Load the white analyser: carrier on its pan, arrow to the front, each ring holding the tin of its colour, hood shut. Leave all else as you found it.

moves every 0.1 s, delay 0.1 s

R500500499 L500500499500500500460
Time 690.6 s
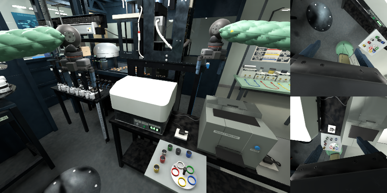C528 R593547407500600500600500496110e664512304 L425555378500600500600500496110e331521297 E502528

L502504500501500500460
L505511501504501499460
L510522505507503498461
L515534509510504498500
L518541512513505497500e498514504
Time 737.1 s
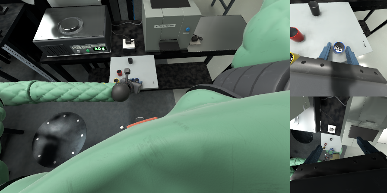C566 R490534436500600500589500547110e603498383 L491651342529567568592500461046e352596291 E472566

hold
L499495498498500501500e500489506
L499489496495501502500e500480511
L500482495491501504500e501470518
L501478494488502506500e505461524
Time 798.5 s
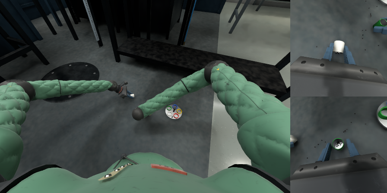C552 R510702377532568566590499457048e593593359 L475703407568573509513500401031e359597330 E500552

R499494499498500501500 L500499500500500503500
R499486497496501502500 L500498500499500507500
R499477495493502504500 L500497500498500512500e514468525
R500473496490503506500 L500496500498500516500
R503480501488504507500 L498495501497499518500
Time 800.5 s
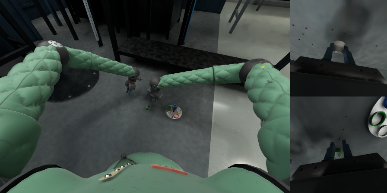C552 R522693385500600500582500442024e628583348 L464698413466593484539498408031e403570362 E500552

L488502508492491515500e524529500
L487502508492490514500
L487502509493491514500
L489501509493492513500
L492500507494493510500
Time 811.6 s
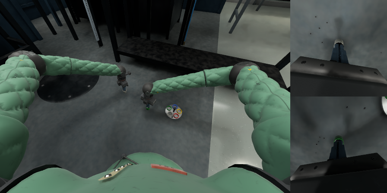C552 R509697375500600500582500443003e620589351 L455697421500600500557500418004e376575350 E500552

hold
hold
hold
hold
hold
hold
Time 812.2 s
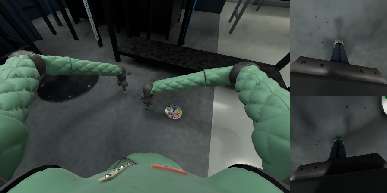C552 R509697375500600500582500443003e620589351 L455697421500600500557500418004e376575350 E500552

hold
hold
hold
hold
hold
hold
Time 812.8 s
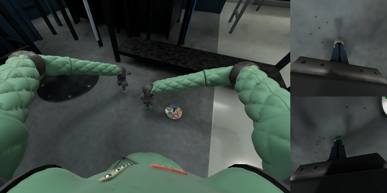C552 R509697375500600500582500443003e620589351 L455697421500600500557500418004e376575350 E500552

hold
hold
hold
hold
hold
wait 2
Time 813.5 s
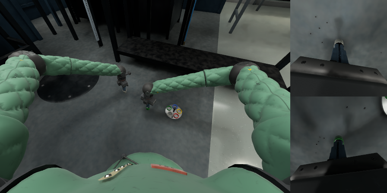C552 R509697375500600500582500443003e620589351 L455697421500600500557500418004e376575350 E500552

hold
hold
hold
hold
hold
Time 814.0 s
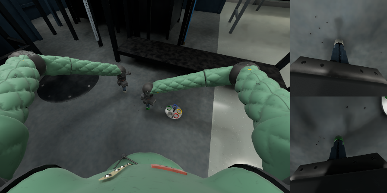C552 R509697375500600500582500443003e620589351 L455697421500600500557500418004e376575350 E500552

hold
hold
hold
hold
hold
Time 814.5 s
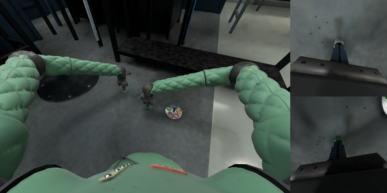C552 R509697375500600500582500443003e620589351 L455697421500600500557500418004e376575350 E500552

hold
hold
hold
hold
hold
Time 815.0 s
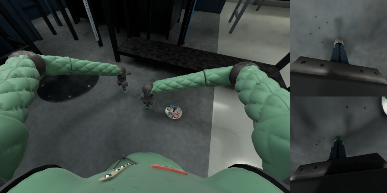C552 R509697375500600500582500443003e620589351 L455697421500600500557500418004e376575350 E500552

hold
hold
hold
hold
hold
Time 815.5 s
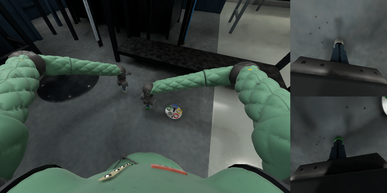C552 R509697375500600500582500443003e620589351 L455697421500600500557500418004e376575350 E500552

hold
hold
hold
hold
hold
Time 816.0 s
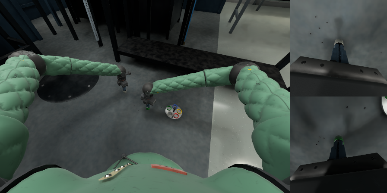C552 R509697375500600500582500443003e620589351 L455697421500600500557500418004e376575350 E500552

hold
hold
hold
hold
hold
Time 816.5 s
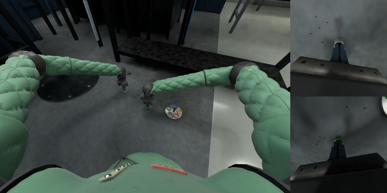C552 R509697375500600500582500443003e620589351 L455697421500600500557500418004e376575350 E500552

hold
hold
hold
hold
hold
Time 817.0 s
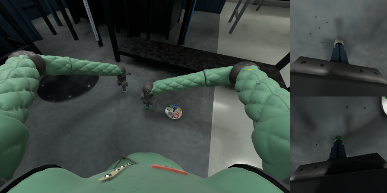C552 R509697375500600500582500443003e620589351 L455697421500600500557500418004e376575350 E500552

hold
hold
hold
hold
hold
hold
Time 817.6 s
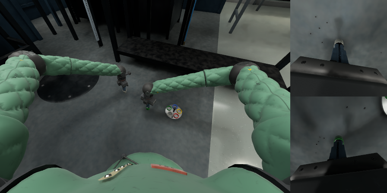C552 R509697375500600500582500443003e620589351 L455697421500600500557500418004e376575350 E500552

hold
hold
hold
hold
hold
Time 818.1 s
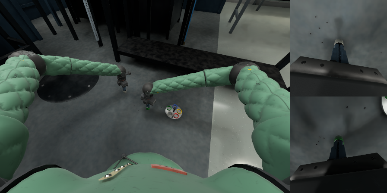C552 R509697375500600500582500443003e620589351 L455697421500600500557500418004e376575350 E500552

R500500500501500500513 L500500500501500500512
hold
R500501500500500500500 L500500500500500500500
hold
hold
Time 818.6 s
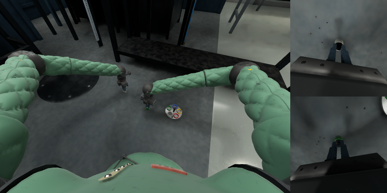C552 R509697375500600501582500443016e620589351 L455697421500600500557500418016e376575350 E500552

R504498502 L501498503
R510494505 L502495509500500500531
R521494512 L504494521
R533498519 L506497534
R539505522 L507505540e532512513
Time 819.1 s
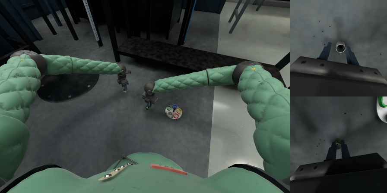C552 R514695378500600501582500443016e624587350 L456695426500600500557500418047e379575351 E500552

R537512522 L507513538e536516513
R528516517 L504515529
R516515508 L502514516
R507511504 L501510507
R502506502 L501505503
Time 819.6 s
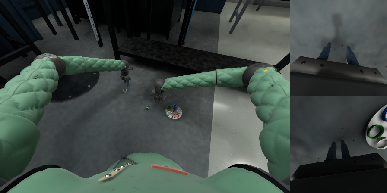C552 R530701387500600500582500443016e633587345 L458701443500600499557500418047e393582356 E500552

hold
L500501500
hold
hold
R500501500
R500505500500501500500 L499504499
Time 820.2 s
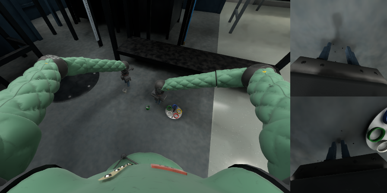C552 R531702388500600500582500443016e632587345 L459702444500600500557500418047e395584356 E500552

R500508500 L497509498
R500508500e496502502 L498509498
R500506500 L499505499
L500502500
R500501499
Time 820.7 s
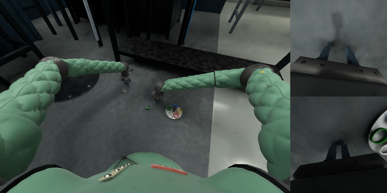C552 R531705388500600500582500442016e631588345 L458706443500600500557500418047e395585356 E500552

hold
R500501500500500500491 L499500500500499500460
hold
hold
hold
hold
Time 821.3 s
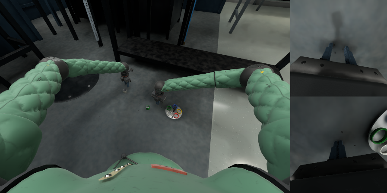C552 R531705388500600500582500442004e631588345 L458706443500600500558500418026e395586356 E500552

hold
R500500499 L500499500
R499494499 L500494499
R498485499 L500487498
R494477497 L500478495e490484499
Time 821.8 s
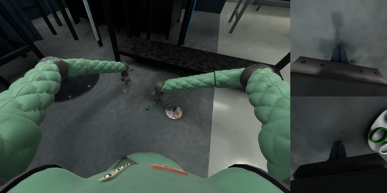C552 R531704388500600500582500442004e631588345 L458705443500600500558500418003e394585356 E500552

R489475494 L499475489e485480498
R478483487 L497482478e480484495
R468493482 L495493468500500500500
R463498479 L495498463
R465501480 L496501463
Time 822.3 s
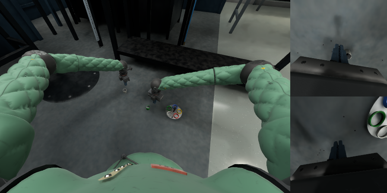C552 R521695382500600500582500442004e629585348 L456695433500600501558501418003e384576353 E500552

R473505483 L496504471e486499493
R483507489 L497506483e494501497
R494506496 L499505493
R498503499 L500504498
R500501501
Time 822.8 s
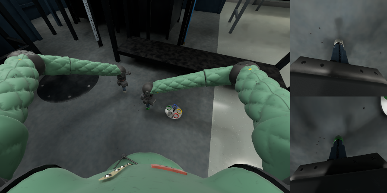C552 R509696375500600500582500442004e620589351 L455697421500600501558500418003e376574350 E500552

hold
hold
hold
R500500500500500500512 L500500500500500500513
hold
hold
